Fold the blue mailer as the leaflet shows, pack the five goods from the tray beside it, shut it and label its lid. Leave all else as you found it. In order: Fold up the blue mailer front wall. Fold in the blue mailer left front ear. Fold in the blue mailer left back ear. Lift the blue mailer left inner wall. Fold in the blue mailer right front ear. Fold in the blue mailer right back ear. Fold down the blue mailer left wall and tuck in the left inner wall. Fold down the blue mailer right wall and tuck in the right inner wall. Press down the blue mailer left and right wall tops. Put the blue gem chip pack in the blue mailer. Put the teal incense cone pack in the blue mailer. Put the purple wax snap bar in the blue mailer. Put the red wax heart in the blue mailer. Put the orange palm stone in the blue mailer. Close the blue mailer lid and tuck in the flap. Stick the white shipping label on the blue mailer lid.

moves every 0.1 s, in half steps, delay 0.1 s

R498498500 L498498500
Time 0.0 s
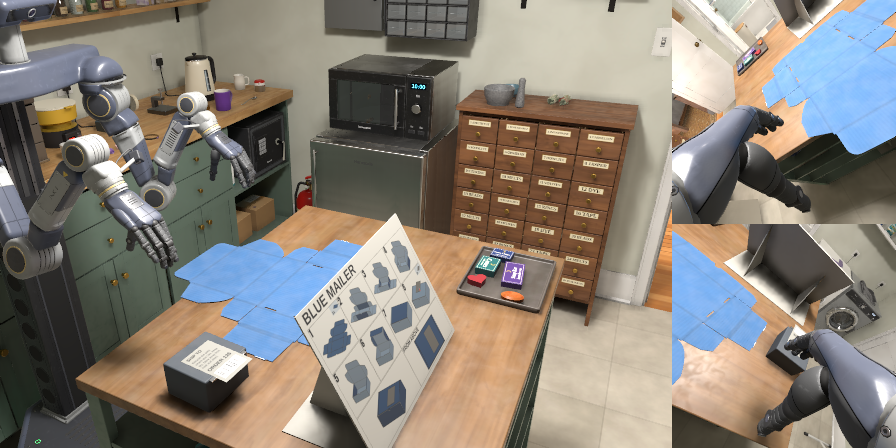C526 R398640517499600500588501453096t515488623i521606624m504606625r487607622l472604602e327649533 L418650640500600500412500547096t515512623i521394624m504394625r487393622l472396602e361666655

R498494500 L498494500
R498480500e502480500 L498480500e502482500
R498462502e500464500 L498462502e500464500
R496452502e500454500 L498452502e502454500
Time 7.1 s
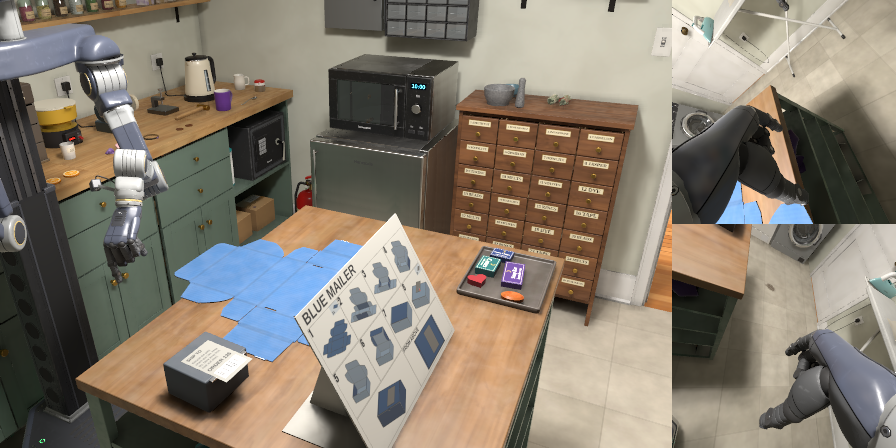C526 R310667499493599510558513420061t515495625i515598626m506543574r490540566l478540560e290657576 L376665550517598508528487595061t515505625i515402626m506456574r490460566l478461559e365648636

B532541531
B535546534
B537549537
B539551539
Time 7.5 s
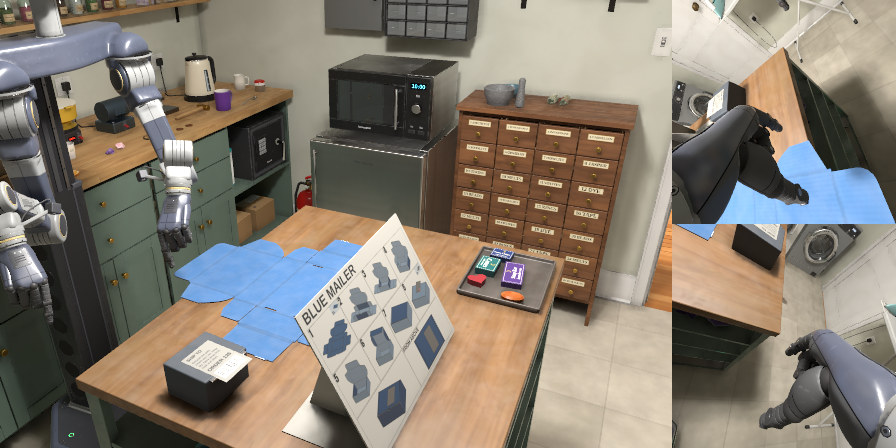C526 R342667511491599509565513425061t515495625i515598626m506543574r490540566l478540560e313657585 L403666568515598509520488597061t515505625i515402626m506456574r490460566l478461559e383648652

B540552539
B539552539
B537549537
B535544534
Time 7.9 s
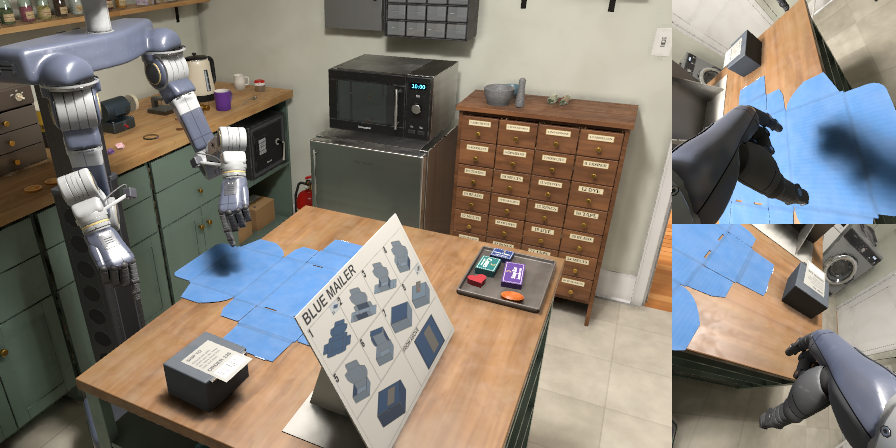C526 R380667531490599508573513433061t515495625i515598626m506543574r490540566l478540560e343657600 L434666594514598511508488599061t515505625i515402626m506456574r490460566l478461559e404648675

B531539529
B525532524
B519524519
B513516513
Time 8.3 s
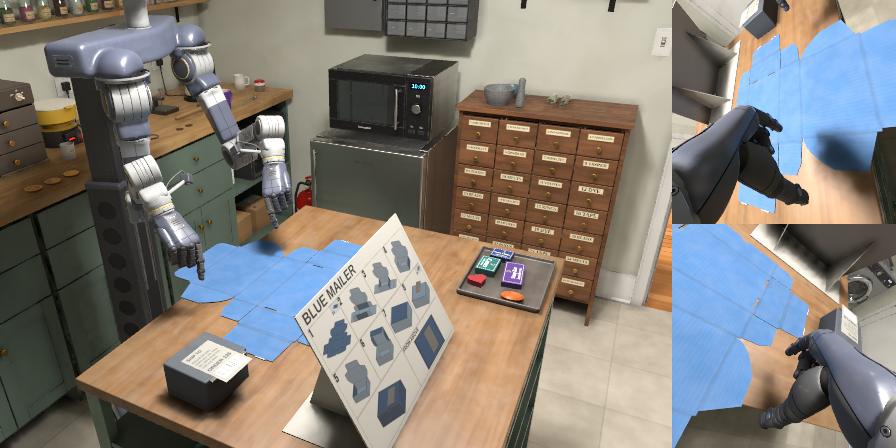C526 R409667549489599507579513440061t515495625i515598626m506543574r490540566l478540560e365657615 L456665617513598512499488599061t515505625i515402626m506456574r490460566l478461559e419648695

B506508506
hold
hold
hold
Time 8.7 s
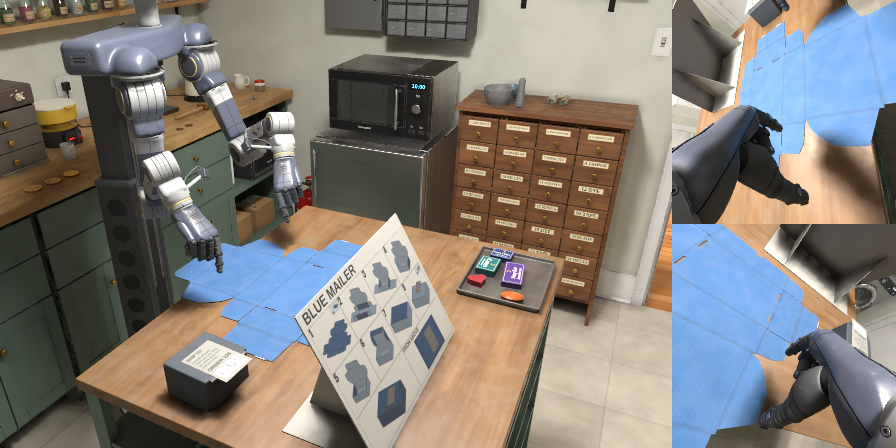C526 R415667554489599507581513442061t515495625i515598626m506543574r490540566l478540560e370657619 L461665623513598512497488599061t515505625i515402626m506456574r490460566l478461559e422648700

hold
hold
hold
hold
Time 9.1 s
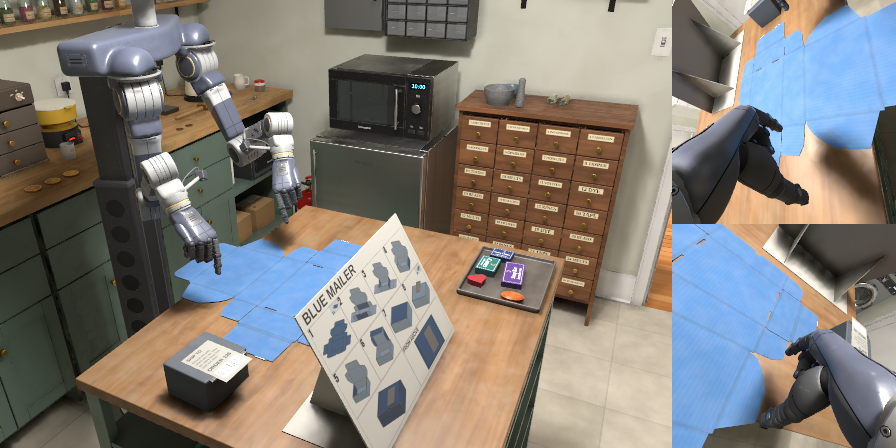C526 R415667554489599507581513442061t515495625i515598626m506543574r490540566l478540560e370657618 L461665622513598513497488599061t515505625i515402626m506456574r490460566l478461559e422648700

hold
hold
R500528504 L496530500
R502558508 L496562500
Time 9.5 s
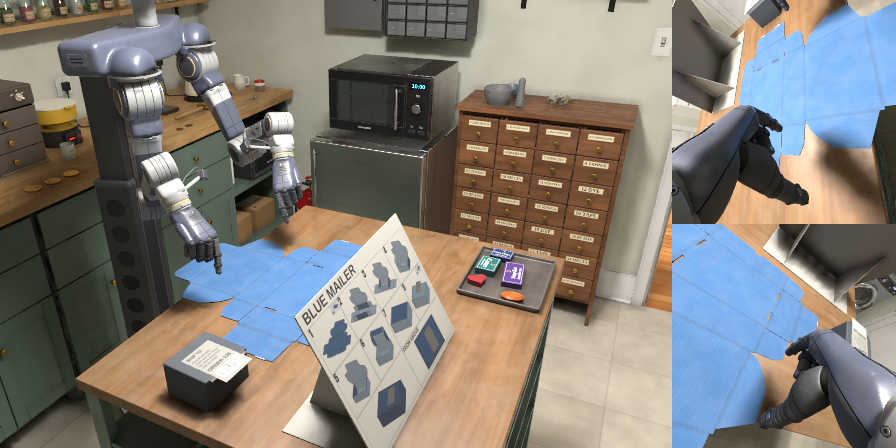C526 R415667553489599507581513442061t515495625i515598626m506543574r490540566l478540560e370657618 L461665622513598513497488599061t515505625i515402626m506456574r490460566l478461559e422648700

R500570510 L494574504
R498566508 L494570506
R498562504 L498566504
R498556502 L502558504
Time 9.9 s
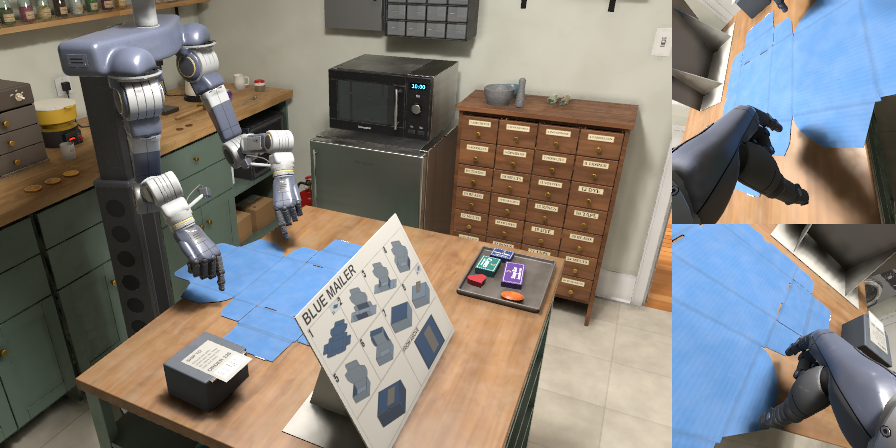C526 R415681555489599507581513442061t515495625i515598626m506543574r490540566l478540560e364655626 L460680622513598513497487599061t515505625i515402626m506456574r490460566l478461559e417651703

R500544502500502500500 L500544502
R502528504 L496528498
R506512510 L492510492
R510508516 L490508488
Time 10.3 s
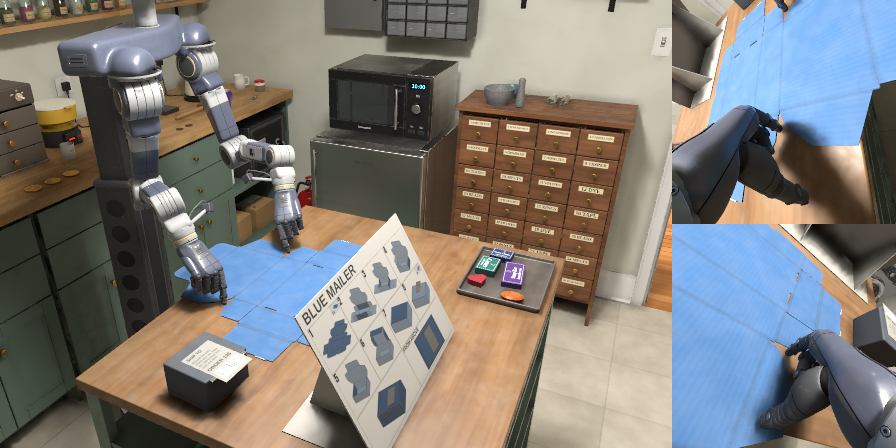C526 R416690555490599506580511441061t515495625i514598626m506543574r490540566l478540560e362654630 L460689622513598512496489599060t515505625i514403626m506456574r490460566l478461559e414652704

L494506486i502498500
R504506504i503499500 Li502497500
Li503496499
Ri504500500 L496508502i503494499
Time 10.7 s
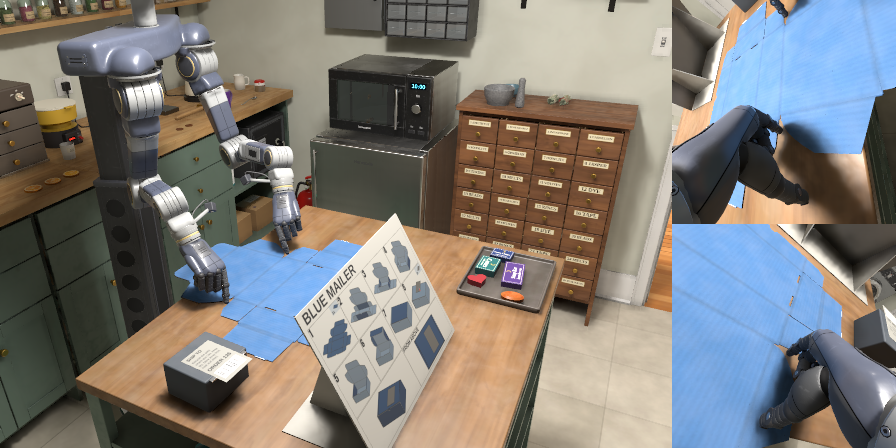C526 R417690556490599506580511441061t515495625i513599625m506543574r490540566l478540560e361654630 L459689620513598511496489599059t515505625i514405626m506456574r490460566l478461559e415652704

hold
R500506506 Li503495499
R506506512504494502500i503499501 L490504518
R514506522504490502500i503498501 L483502538504498502500
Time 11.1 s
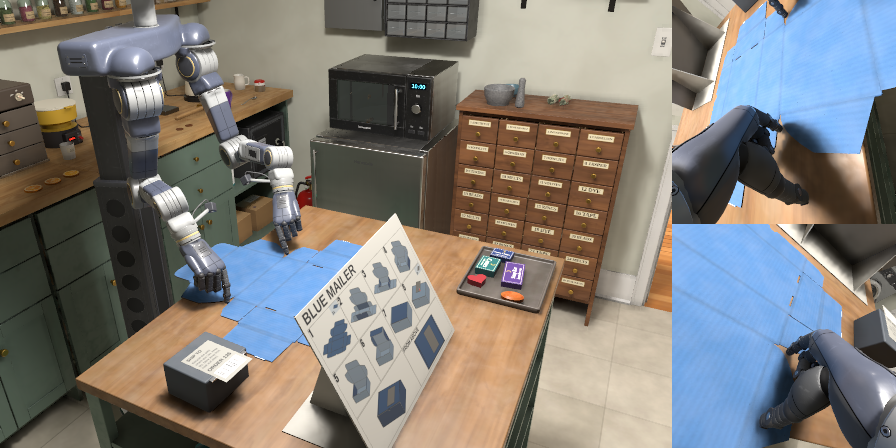C526 R417690557490599506580511441061t515495625i514600625m506543574r490540566l478540560e361654630 L459689621514598511496489599062t515505625i515401625m506456574r490460566l478461559e413652705

R517504530502488502500 L481500548i502500500
R519504532502486502500i504497501 L481498552502496500500i501503501
R521504532504486504500 L479500552502496500500i500504501
R523504532504486504500 L479502548502496500500i500504501
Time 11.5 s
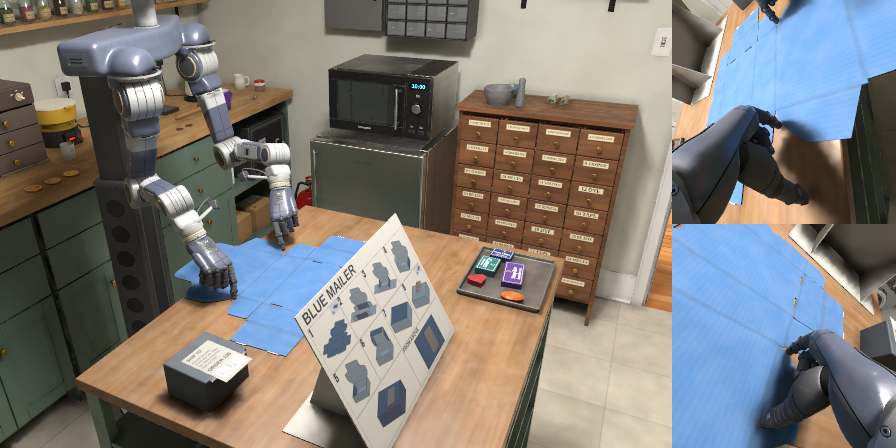C526 R421690561490599505585511448061t515495625i515599625m506543574r490540566l478540560e359653630 L456689630513598512494489599063t515505625i516398624m506456574r490460566l478461559e405655710

R527504534502484502500 L479502546502496500500i500504501
R529506536502484502500 L479500546502496500500i500504501
R522504528 L485500534i500505501
R508504516504494502500
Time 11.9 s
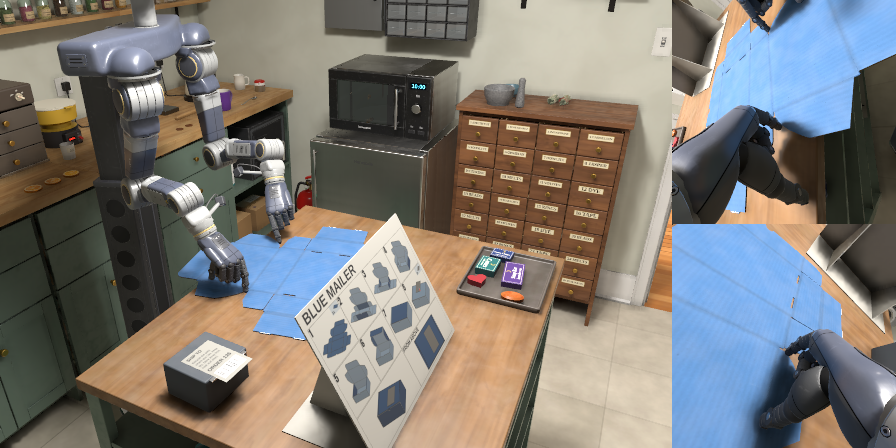C526 R427690567490599504589511455061t515495625i516598625m506543574r490540566l478540560e358653630 L452689639513598512491489599062t515505625i516400625m506456574r490460566l478461559e397657714

hold
hold
R520504514502492504500i501499501 L490502522502498502500
R540504527502486504500 L479504544502496502500
